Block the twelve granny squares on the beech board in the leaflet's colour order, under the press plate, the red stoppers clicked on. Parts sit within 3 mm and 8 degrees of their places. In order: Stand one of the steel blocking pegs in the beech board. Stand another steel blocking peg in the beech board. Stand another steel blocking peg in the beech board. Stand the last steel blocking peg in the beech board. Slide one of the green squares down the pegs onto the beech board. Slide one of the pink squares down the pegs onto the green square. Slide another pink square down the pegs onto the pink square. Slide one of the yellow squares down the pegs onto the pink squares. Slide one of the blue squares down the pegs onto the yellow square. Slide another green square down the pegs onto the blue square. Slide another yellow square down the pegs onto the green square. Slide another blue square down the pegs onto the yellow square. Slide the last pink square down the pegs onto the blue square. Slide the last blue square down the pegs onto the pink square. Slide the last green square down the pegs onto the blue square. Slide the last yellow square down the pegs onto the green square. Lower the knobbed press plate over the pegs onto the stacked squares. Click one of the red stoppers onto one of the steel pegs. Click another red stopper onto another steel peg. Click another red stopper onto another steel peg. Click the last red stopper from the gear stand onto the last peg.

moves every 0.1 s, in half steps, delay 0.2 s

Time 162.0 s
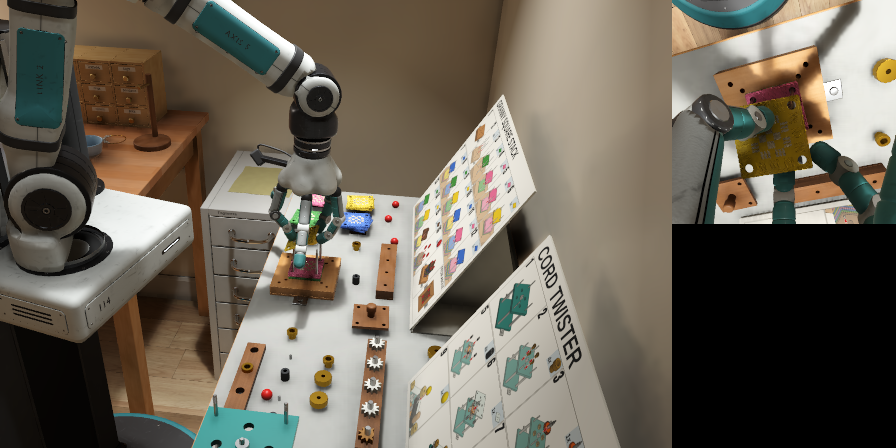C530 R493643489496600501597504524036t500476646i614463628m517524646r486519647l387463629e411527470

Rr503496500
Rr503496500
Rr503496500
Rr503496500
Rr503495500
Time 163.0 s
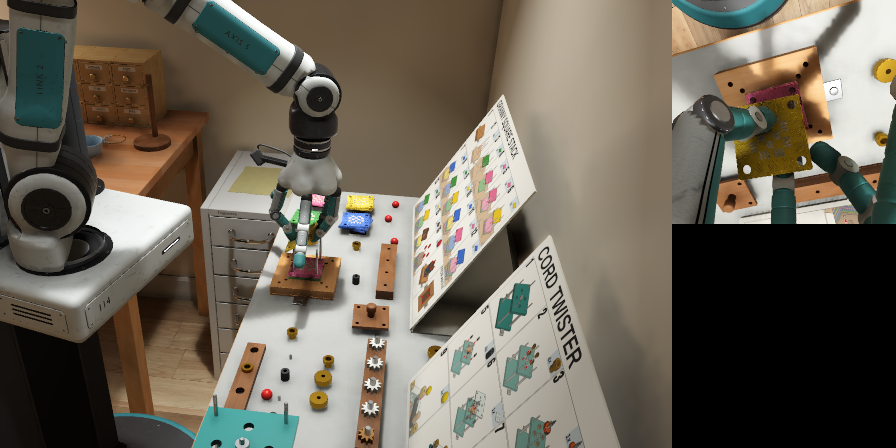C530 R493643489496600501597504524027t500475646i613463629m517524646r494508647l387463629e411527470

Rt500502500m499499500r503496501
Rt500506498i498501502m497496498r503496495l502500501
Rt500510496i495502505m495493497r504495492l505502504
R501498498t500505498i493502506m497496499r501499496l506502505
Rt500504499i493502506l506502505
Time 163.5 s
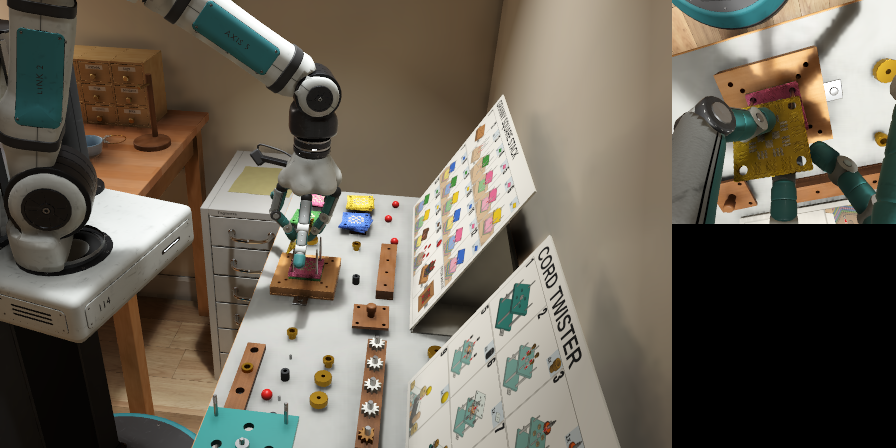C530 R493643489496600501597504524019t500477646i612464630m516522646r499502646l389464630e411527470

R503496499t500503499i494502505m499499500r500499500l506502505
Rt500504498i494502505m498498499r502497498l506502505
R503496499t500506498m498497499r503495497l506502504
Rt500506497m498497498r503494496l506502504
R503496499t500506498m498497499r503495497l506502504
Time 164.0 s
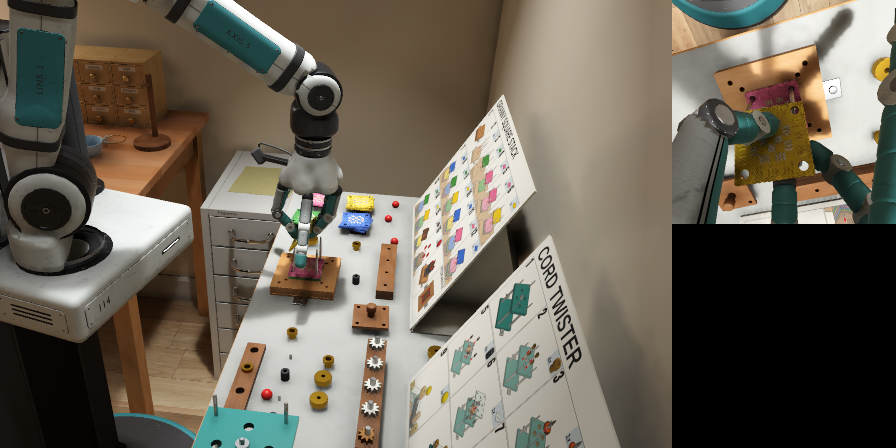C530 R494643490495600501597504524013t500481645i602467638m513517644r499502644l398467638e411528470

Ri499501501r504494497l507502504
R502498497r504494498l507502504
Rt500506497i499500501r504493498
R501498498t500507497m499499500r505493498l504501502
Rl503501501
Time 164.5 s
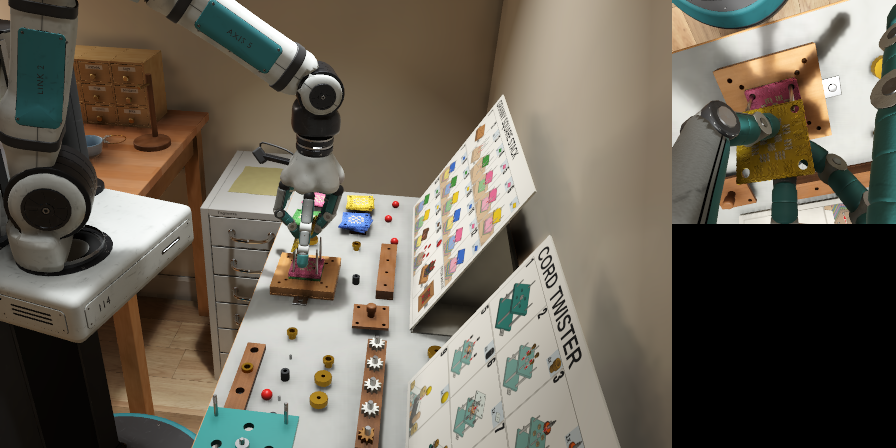C530 R494642489495600501597504524010t500481646i601468640m511515643r499502646l407470643e412528470

Rr504493497
Rt500509496r504493497l502501501
R499500497
R498500499i499500500
R498500499
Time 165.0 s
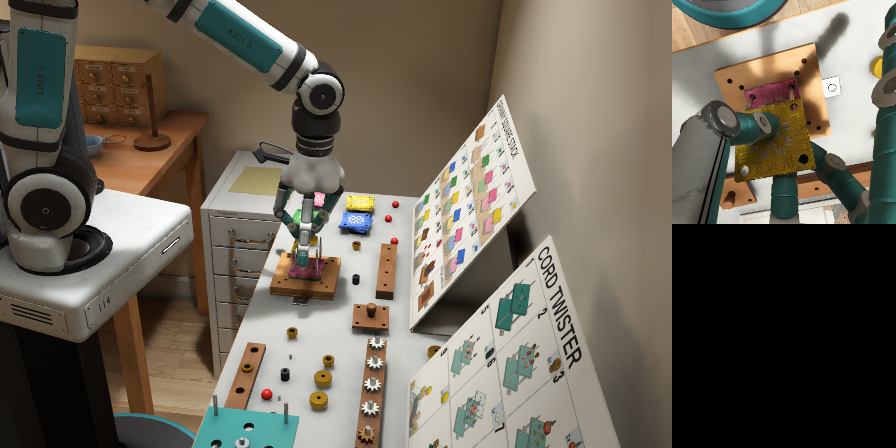C530 R494642489495600501597505524009t500480646i600467640m510514643r501500647l410471645e412528470

Ri499501501
R499502497i496502502
R497502498
Rt500508496i498500501
Rt500505498i501500500r502496498
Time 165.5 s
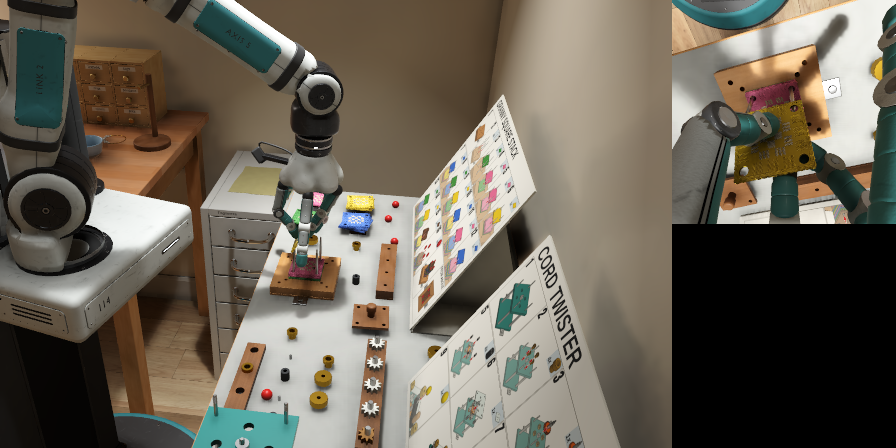C530 R493642489495600501597505524009t500481646i595469642m510514643r501500647l411471645e411527470

Rt500501499r501499499
Rt500499500r500500499
Rt500499500m501501500r499501499
Rr497505500
Rt500500499m501502500r496506500
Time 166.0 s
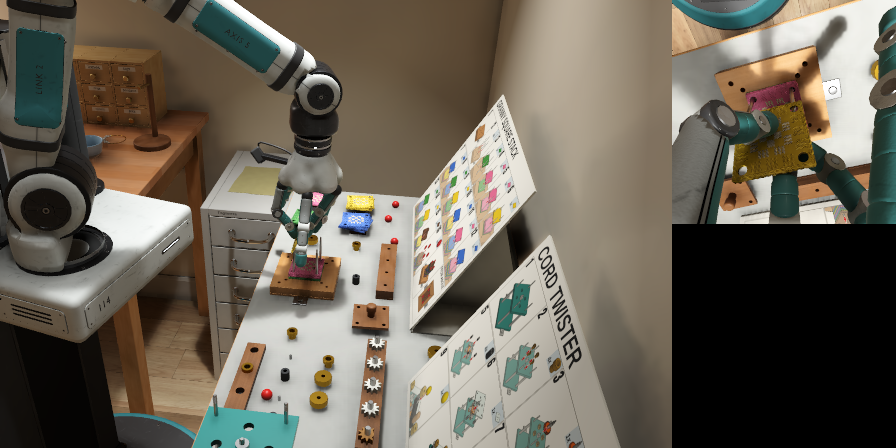C530 R493642490495600501597504524011t500479646i597469642m510514643r501499646l411471645e411527470

Rt500498499m502502500r497504496
Rt500497500i500500499m501501500r496506497
Rr498503499
Ri504499497m500500501l496499498
Rt500497500i510496493m502504502r495507502l487496492
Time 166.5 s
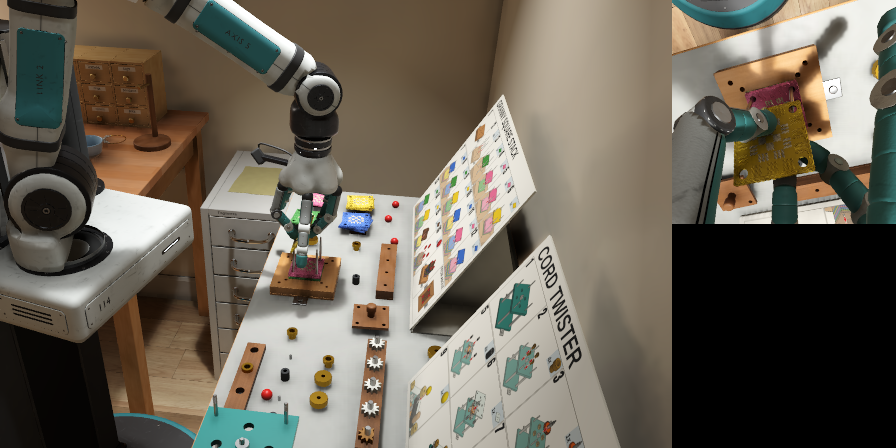C530 R494643489496600501597504524015t500477646i596469643m512516643r498504643l411471645e411527470

Rt500497501i512496492m504505503r492510502l487496492
Ri512496491r490513502l487496492
Rt500500501i508497493r491511502l489496492
Rt500501500i505498495m500500501r494507501l491497493
Rl492497493
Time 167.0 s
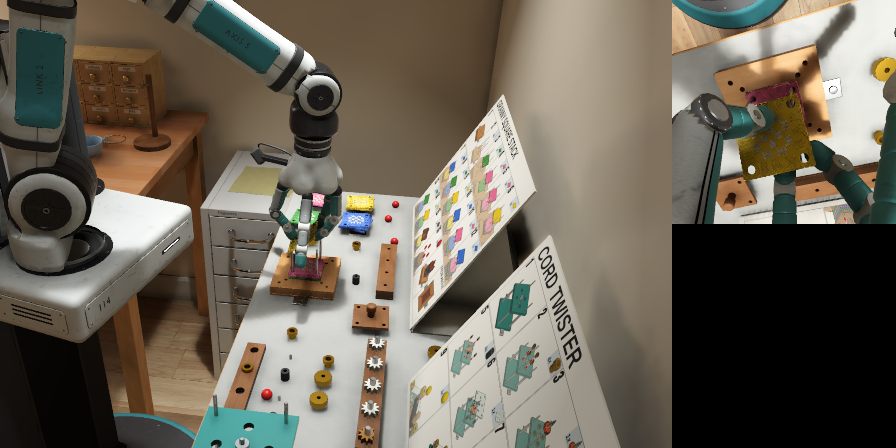C530 R494643489496600501597504524030t500474647i609465633m515520646r490515646l397467637e411527470

Ri504499496
Ri504499496
hold
Rt500498500m501502500r499502500
R499500497
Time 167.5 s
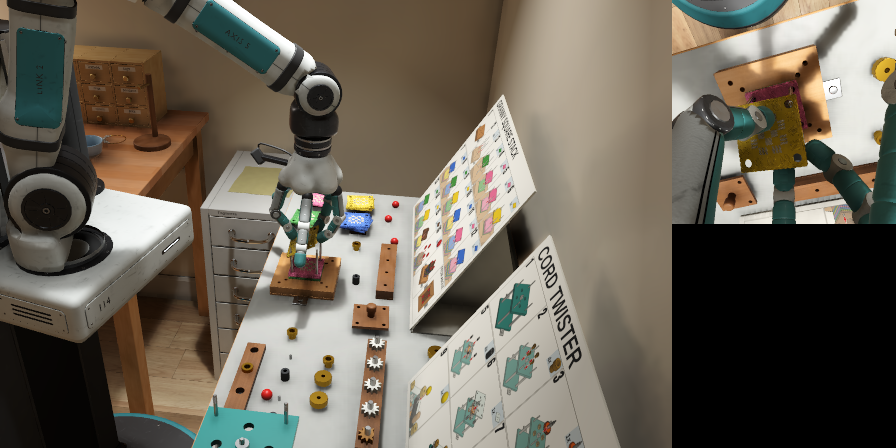C530 R494643489496600501597504524034t500475647i610464632m515520647r485520647l388464630e411527470

R499502497
R499502497t500497500m502503500r498503500
R499502497t500499500m501502500r499502500
Rt500496500m503504500r497504500
hold
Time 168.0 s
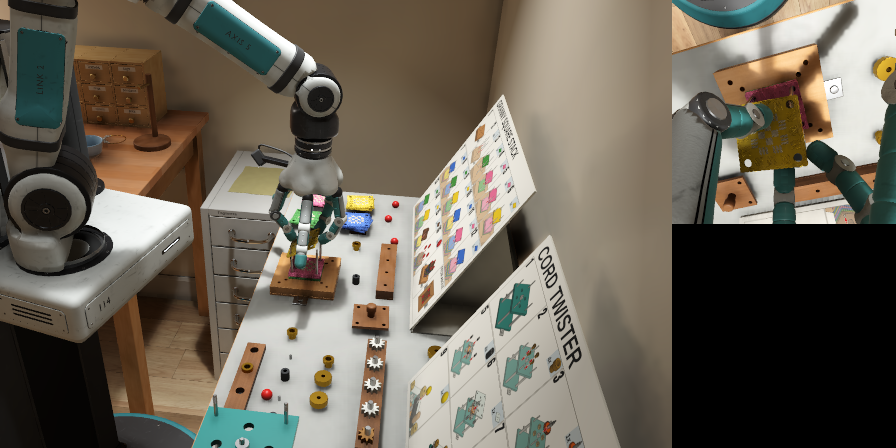C530 R494643489496600501597504524041t500471647i610464632m516523647r484523647l388463629e412528470

Rr498502500
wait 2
Rt500498500m501501500r499501500
Rt500497500m502503500r498503500
Rt500497500
hold
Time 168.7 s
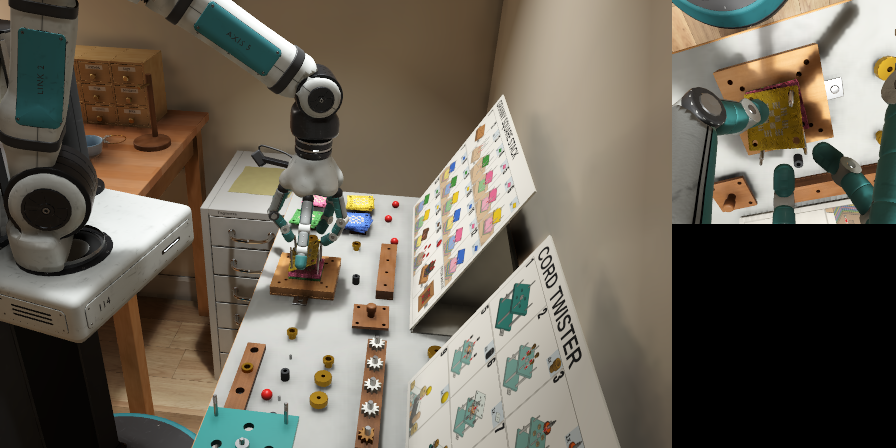C530 R494643489496600501597504524049t500467647i610464632m519527647r481526647l388463629e412528470

Rt500499500
Rt500496500m503503500r497503500
Rt500492500m504506500r496506500
Rt500491500m505507500r494508500
Rt500493500m504506500r496506500
hold
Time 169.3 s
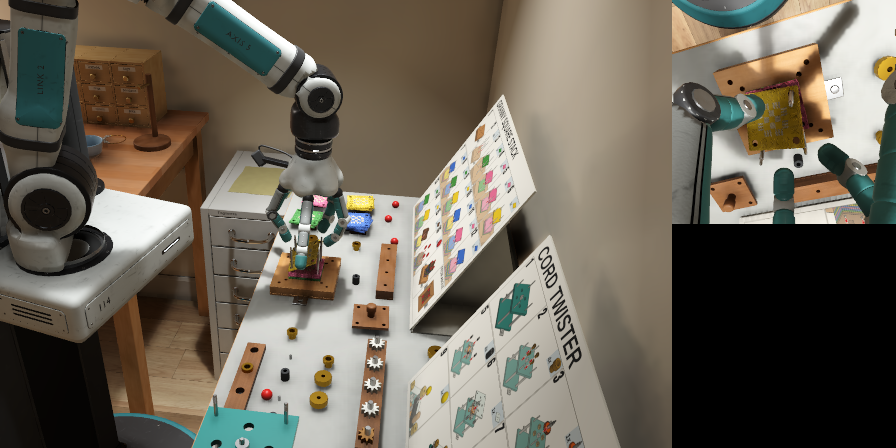C530 R494643489496600501597504524060t500462647i610464632m522531647r478530647l388463629e412528470

hold
hold
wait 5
R499500497e506492501
Re511486502
R498500499e512482503
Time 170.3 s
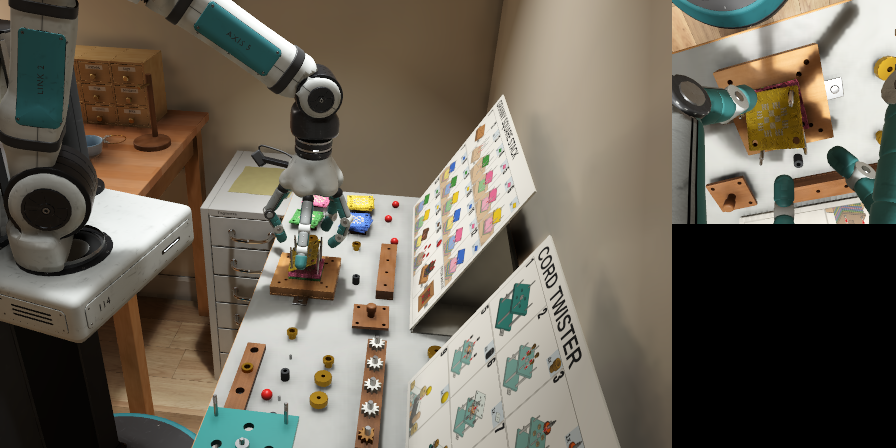C530 R494643489496600501597504524074t500455647i610464632m526536647r474536647l388463629e412528470

Re511482502
Re512480503
Re515478502
Re517476503
Re518474504
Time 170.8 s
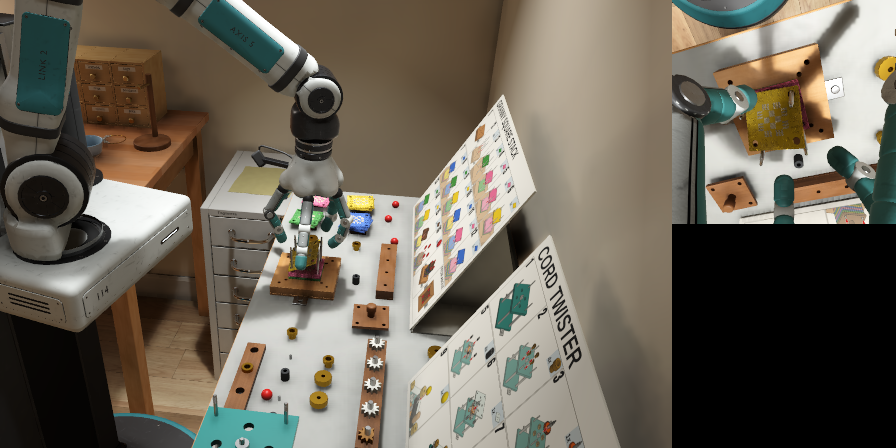C530 R494644489495600501597504524074t500455647i610464632m526536647r474536647l388463629e416522471

Re523472505
R497500498e525470506
Re525470506
Re527470505
Re529468506
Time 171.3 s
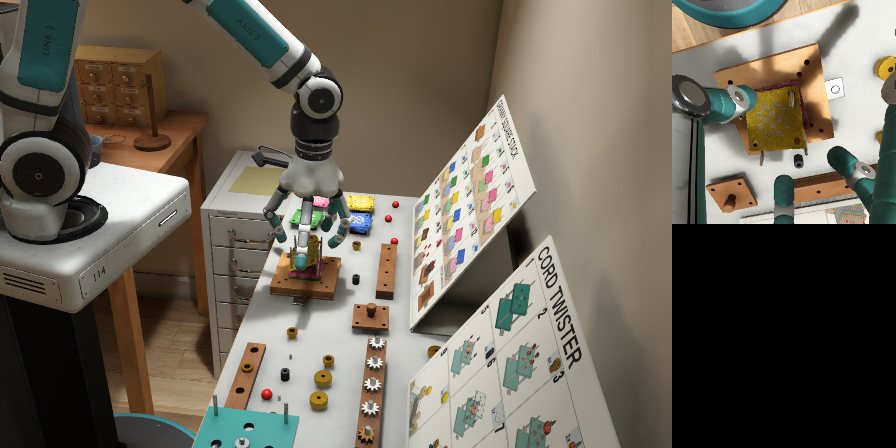C530 R494644489495600501597504524074t500455647i610464632m526536647r474536647l388463629e420516472

Re531468507
Re531470507
Re531472507
Re531472507
Re531472507
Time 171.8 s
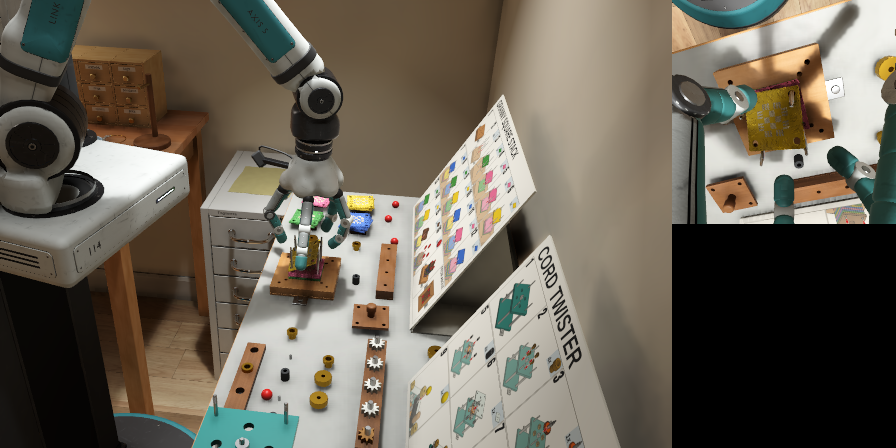C530 R494644489495600501597504524074t500455647i610464632m526536647r474536647l388463629e430506474

Re532474508
Re532474508
R498498499e532476508
Re532476508
Re532478508
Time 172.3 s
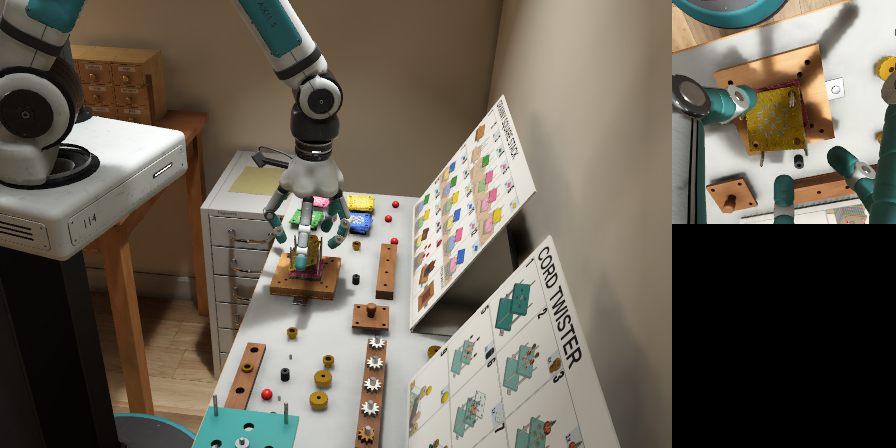C530 R494644489495600501597504524074t500455647i610464632m526536647r474536647l388463629e437500475

Re532478508
Re532480508
Re531480507
Re531482507
Re531482507
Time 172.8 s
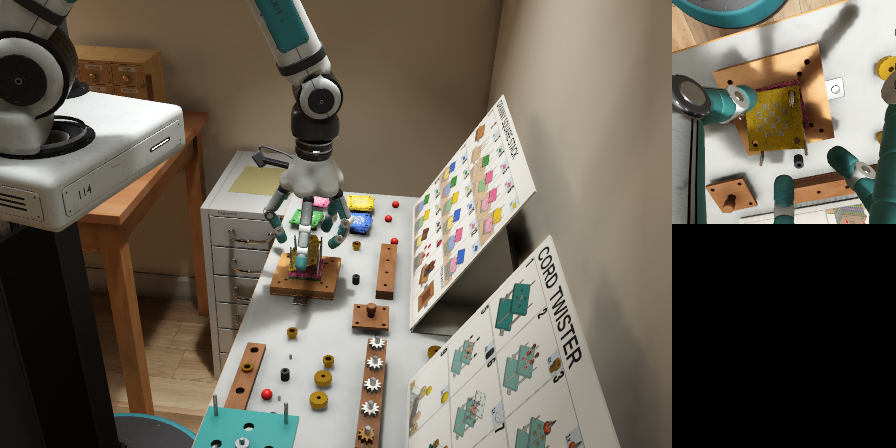C530 R494644489495600501597504524074t500455647i610464632m526536647r474536647l388463629e447493478

Re531482507
Re531484507
Re528486508
Re523488505
R497496498e518490504
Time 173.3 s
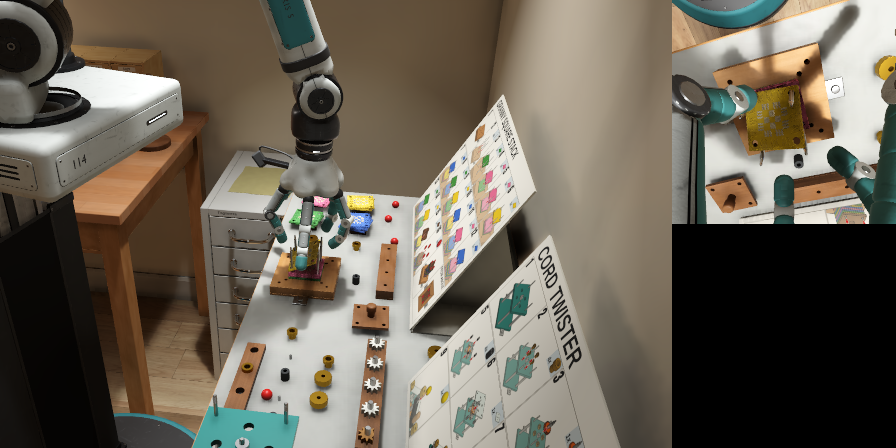C530 R494644489495600501597504524074t500455647i610464632m526536647r474536647l388463629e454489479

Re514492504
Re512494503
hold
Re508496503
hold
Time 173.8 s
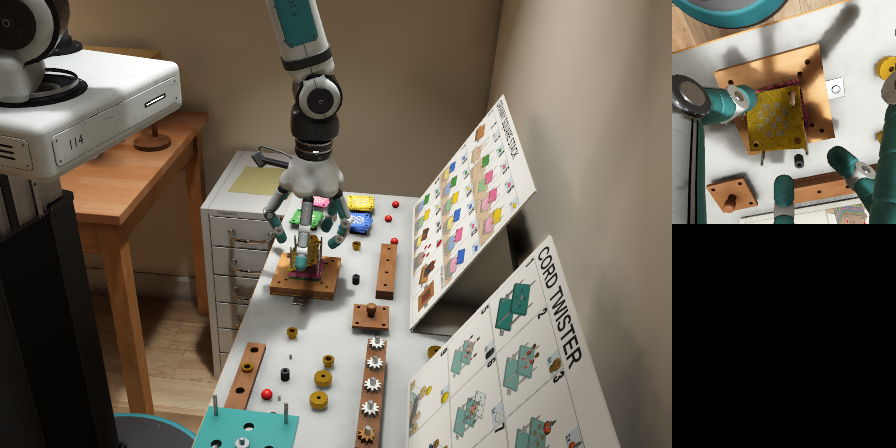C530 R494644489496600501597504524074t500455647i610464632m526536647r474536647l388463629e459487480

R498496499
hold
hold
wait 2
R496498500500500496500
R496500500500500493500
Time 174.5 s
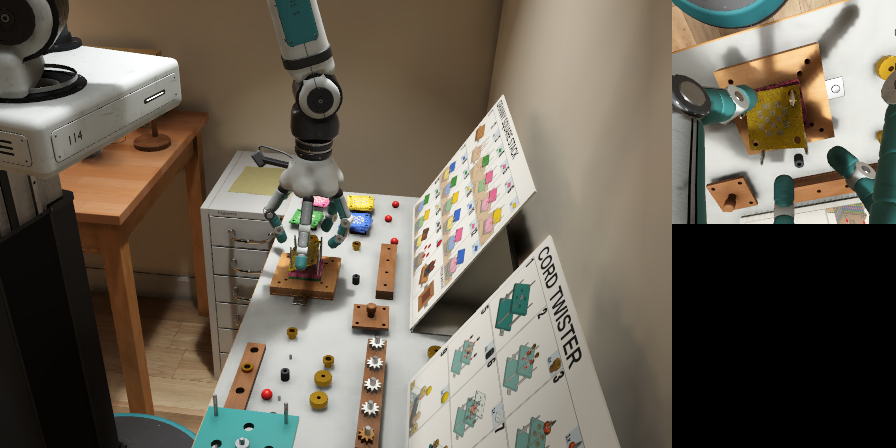C530 R494644489496600501597504524074t500455647i610464632m526536647r474536647l388463629e460486480

R496500500501500491500
R496500500502502489500
R494502499502502489500
R494502499501502487500
R493502500502502485500
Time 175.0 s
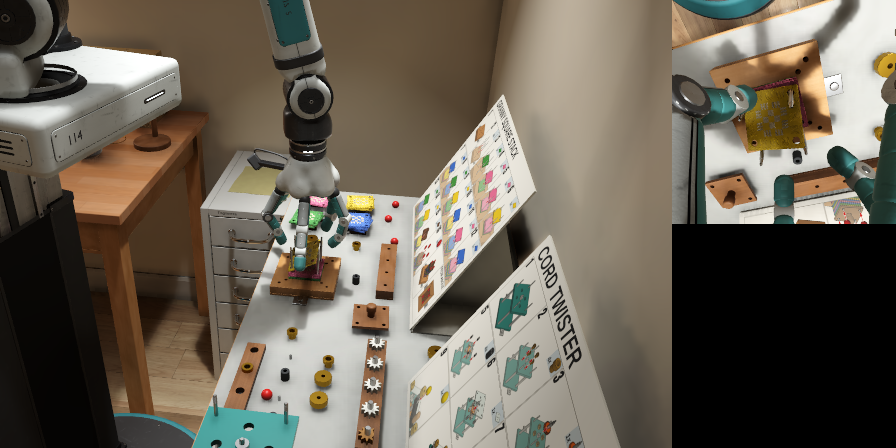C530 R494644489503600501597497523074t500455647i610464632m526536647r474536647l388463629e459485481

R494500499505502484500
R495502497503502483500
R495504497505502484500
R494504499506502483500
R491504499506502483500
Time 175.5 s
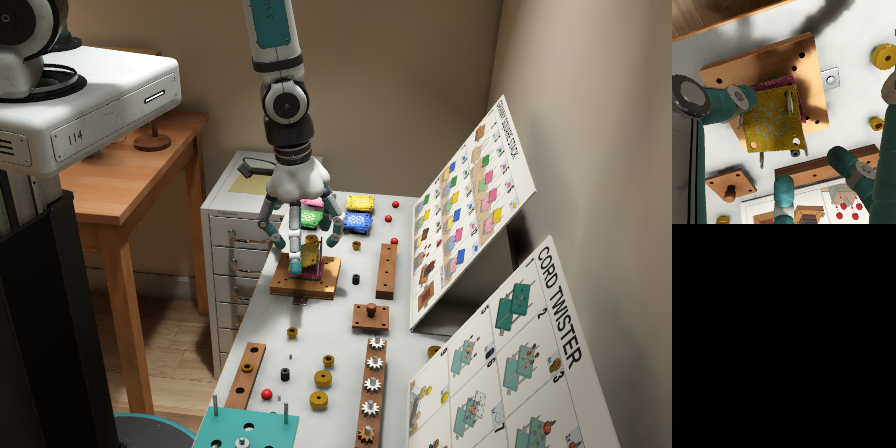C530 R493645489517598504596483521074t500455647i610464632m526537647r474536647l388463629e458485481

R491504499506502483500
R491504499507502481500
R492506497509502482500
R494506499509500482500
R496504500511500483500
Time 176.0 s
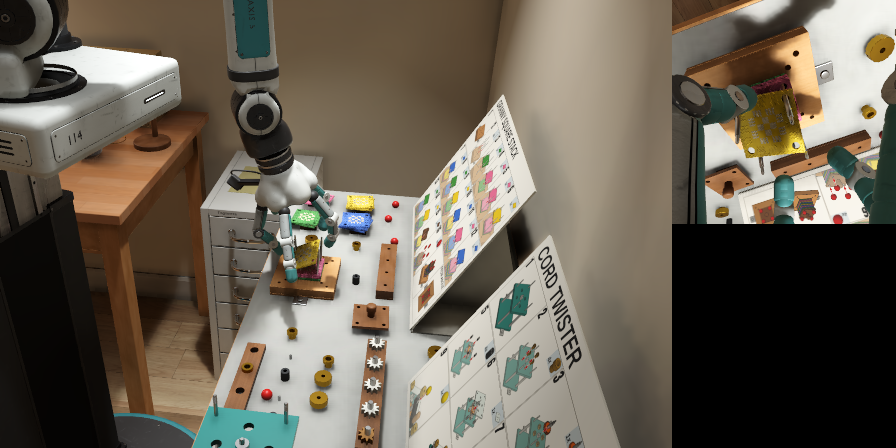C530 R492647489531595508593468518074t500455647i610464632m526537647r474536647l388463629e460486481

R494504499511502483500
R495506497511502483500
R493506496511500483500
R494504499510500485500
R494504499508502486500
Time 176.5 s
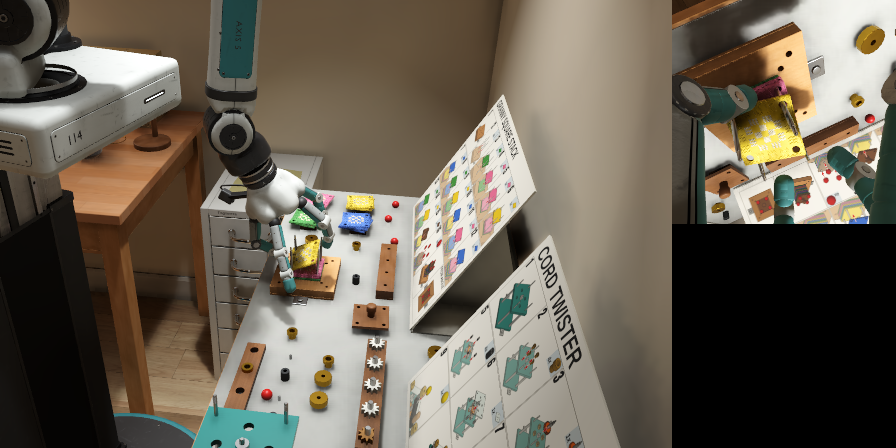C530 R492649489547587517586451513074t500455647i610464632m526537647r474536647l388463629e467493478

hold
R496502500502500497500
R496502500
hold
R497500498
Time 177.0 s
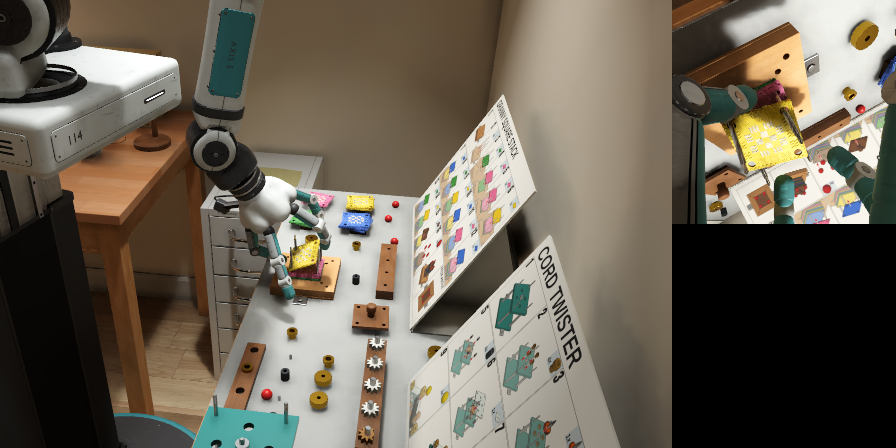C530 R491650489554582521582444510074t500455647i610464632m526537647r474536647l388463629e470497478

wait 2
Ri503499497m500499500r500499500
Rt500501500m499499500r501499500
R497500501t500505499i502499498m497496499r503496499l501501502
R497502501499500502500t500502500i503499497m499498500r501499500l499500500
R498502499498502503500t500503499m498497499r502498499
R500500500t500499500i504499496m501500500r500501500
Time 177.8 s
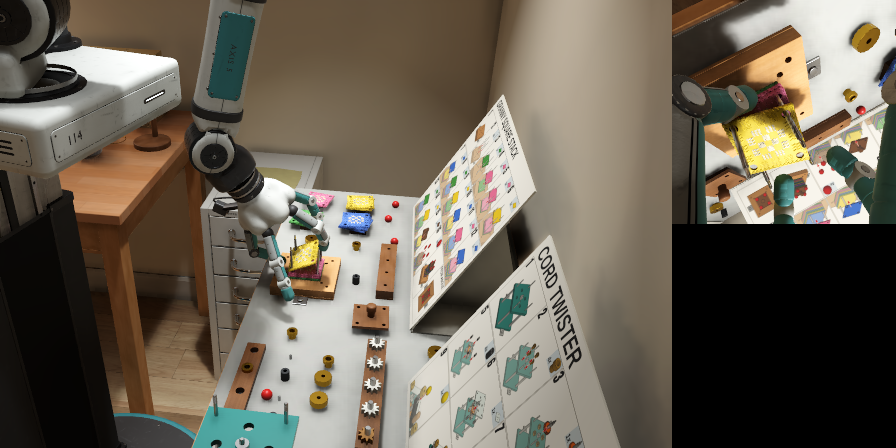C530 R491650489554582521582444510069t500457646i609464632m525535647r475534646l388464629e470498478

R500502500497502501500
Rt500499501r499501501
R500500500499500502500m500501500
hold
hold
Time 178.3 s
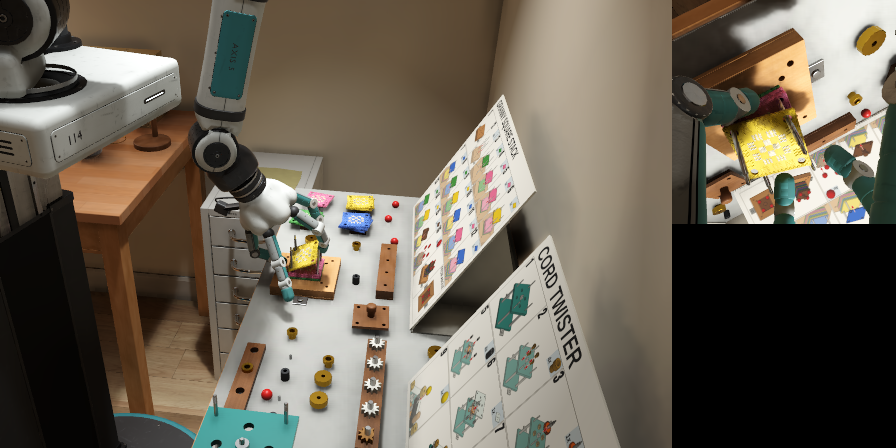C530 R491651490553583519583445510069t500457646i610464632m525534646r475535646l388464630e470498480

Rt500501500i503499497r501499500
Rt500504500m498497501r503496500
Rt500506500m497496500r503495500
Rt500506500r503495500
Rt500506500m497495500r503495500
Rt500506500m497496500r504495500
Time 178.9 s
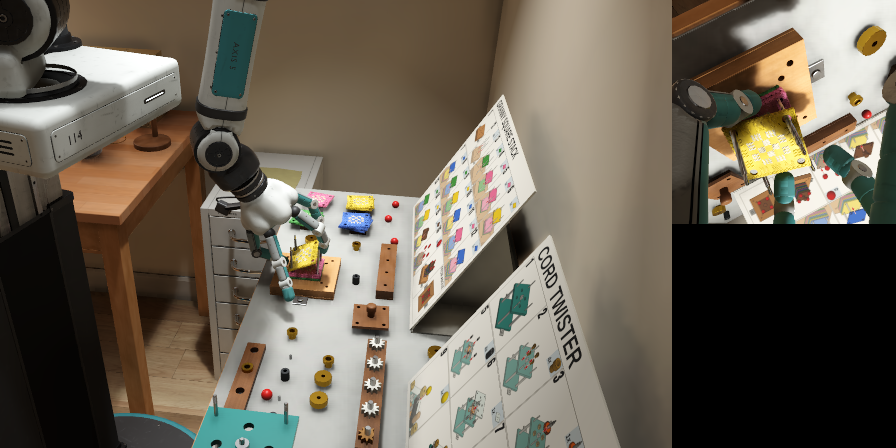C530 R491651490552583519583446510062t500462647i610464632m523532647r477532647l388464630e470498480

Rt500501500m497496500r501499500
Rm497496500r500499499
Rm497496500
Rm497496500
Rm497496500
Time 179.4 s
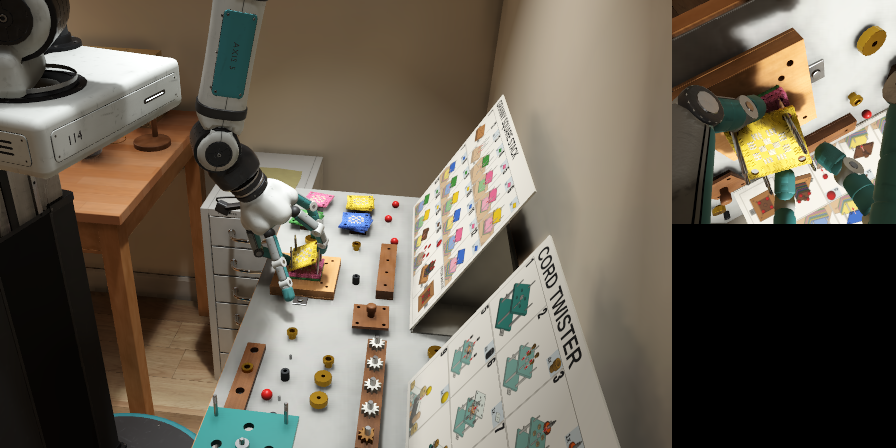C530 R491651490552583519583446510055t500464647i610464632m519526647r478531647l388464630e470498480

Rm497496500
Rm497496500
Rm497495500
Rt500503499m499498499r502498499
Rt500507497i501500499m498497497r504495498l501500501
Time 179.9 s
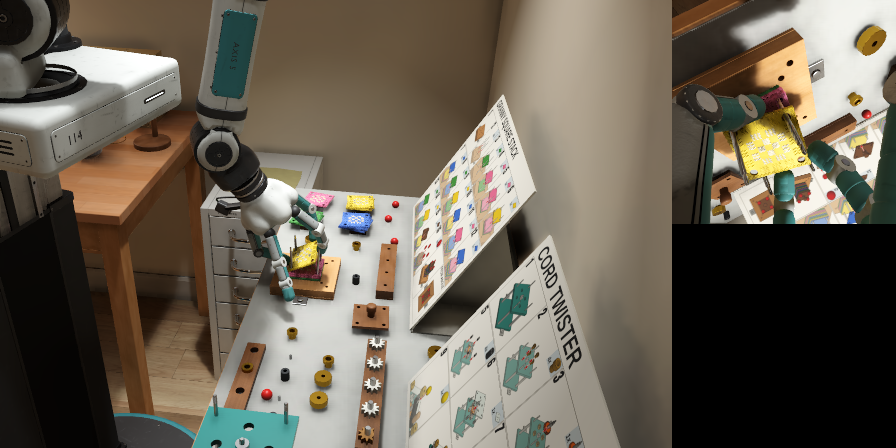C530 R491651490552583519583446510051t500464647i610464632m516522647r478530647l388464630e470498480

Rt500509497i497501503m497496497r505494498l505501504
Ri494502505r504494498l508502506
Ri493502505l507502506
Ri494502505m496496498l506502505
Ri494502504r504493498l506502504
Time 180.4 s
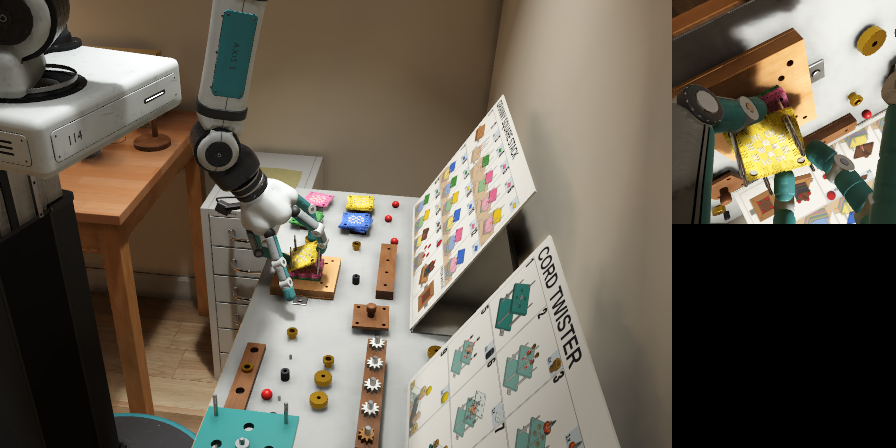C530 R491651490552583519583446510048t500466646i607465634m515521646r479530647l393465634e470498480

Ri494502504
hold
Ri496501503m497497498l505502503
Ri496501502l507502504
hold
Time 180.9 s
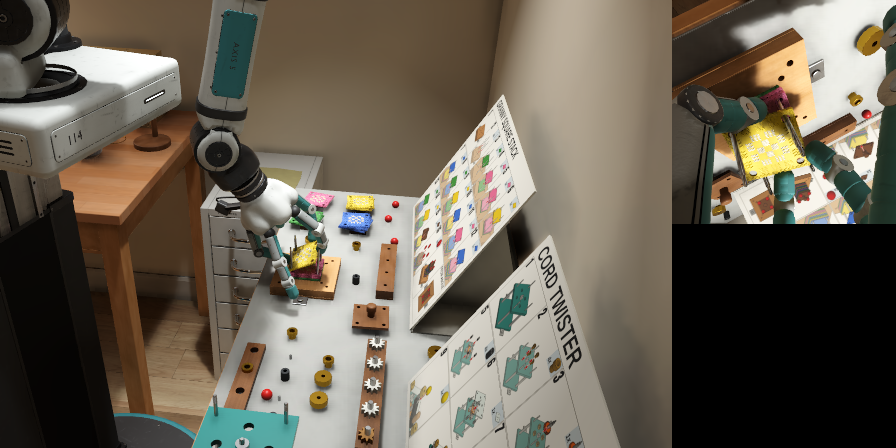C530 R491651490552583519583446510048t500466646i598469641m515521646r478530647l401468640e470498480

Ri501500499l505502503
Ri499500500l504502502
Ri497501501
hold
Ri496501502l501500500
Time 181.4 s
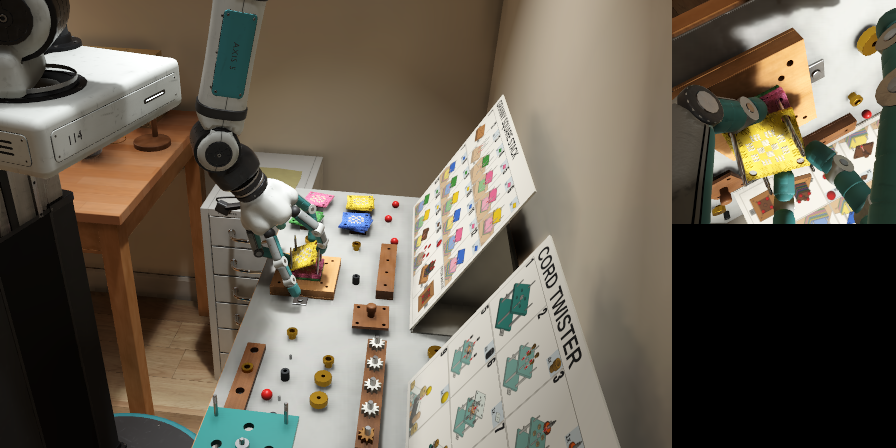C530 R491651490552583519583446510048t500466646i595469643m515521646r478530647l409470644e470498480

hold
hold
hold
hold
hold
hold
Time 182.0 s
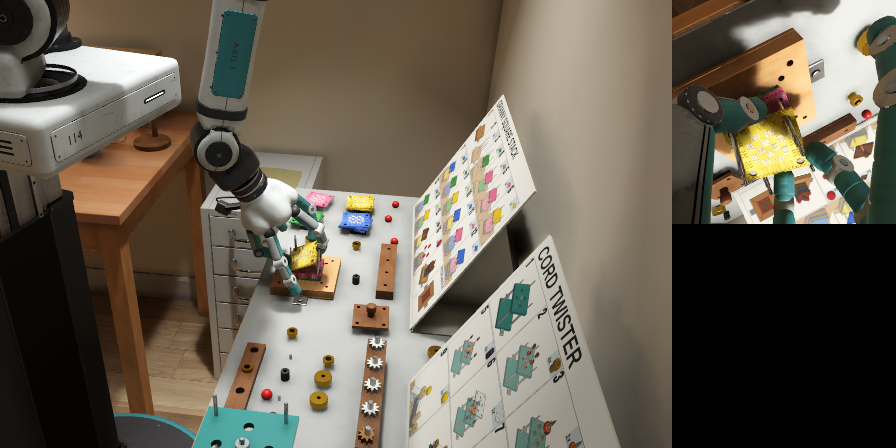C530 R491651490552583519583446510048t500466646i590471645m515521646r478530647l411471645e470498480

hold
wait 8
Rt500506498i499500500m497498499r505492497
hold
hold
hold
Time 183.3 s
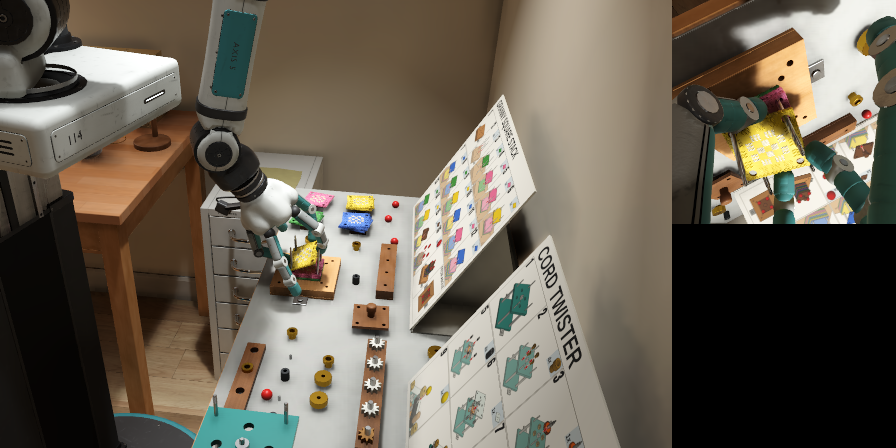C530 R491651490552583519583446510048t500466646i589471645m515521646r478530647l411471645e470498480

hold
hold
hold
hold
hold
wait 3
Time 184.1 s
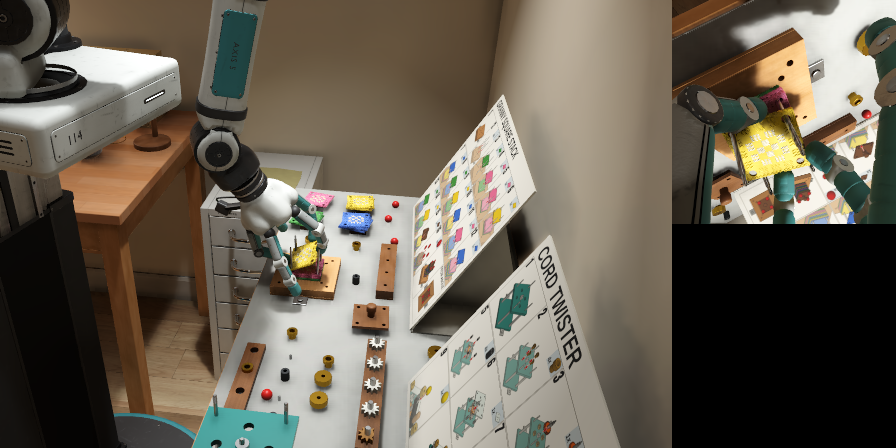C530 R491651490552583519583446510048t500466646i589471645m515521646r478530647l411471645e470498480

hold
hold
hold
hold
hold
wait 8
